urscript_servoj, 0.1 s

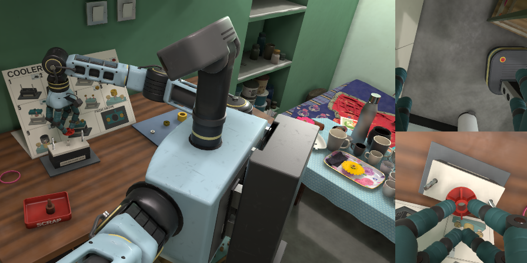R joints 86 19 -73 55 -103 101 129, 603 -159 138, -1 -1 -100, 10 99 -1, 11, tips 19 -13 131, 19 14 132, -19 7 131, -19 -5 131. L joints 30 119 -26 111 -64 88 -83, 338 473 220, 0 0 -100, 0 -100 0, 112, tips 19 66 131, 19 -66 131, -19 -66 131, -19 66 131. Torso joints 634. Base. Camera -160 576 811, 32 -78 -55, -89 -44 11
servoj([1.4938, 0.3401, -1.2680, 0.9576, -1.7947, 1.7647, 2.2583]) # right
rq_move(230) # right
set_thumb([0.019, -0.013, 0.131]) # right
set_index([0.019, 0.014, 0.132]) # right
set_middle([-0.019, 0.007, 0.131]) # right
set_ring([-0.019, -0.005, 0.131]) # right
servoj([0.5322, 2.0821, -0.4567, 1.9442, -1.1173, 1.5310, -1.4541]) # left
rq_move(0) # left
set_thumb([0.019, 0.066, 0.131]) # left
set_index([0.019, -0.066, 0.131]) # left
set_middle([-0.019, -0.066, 0.131]) # left
set_ring([-0.019, 0.066, 0.131]) # left
set_torso([0.634])
set_base([0.000, 0.000, 0.0000])

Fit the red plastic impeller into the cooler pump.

servoj([1.4595, 0.3356, -1.2812, 0.9580, -1.8119, 1.7144, 2.2597]) # right
rq_move(255) # right
set_thumb([0.019, -0.005, 0.129]) # right
set_index([0.019, 0.000, 0.126]) # right
set_middle([-0.019, -0.001, 0.127]) # right
set_ring([-0.019, 0.004, 0.127]) # right
servoj([0.5332, 2.0826, -0.4570, 1.9448, -1.1159, 1.5314, -1.4539]) # left
set_base([0.000, 0.000, 0.0004])
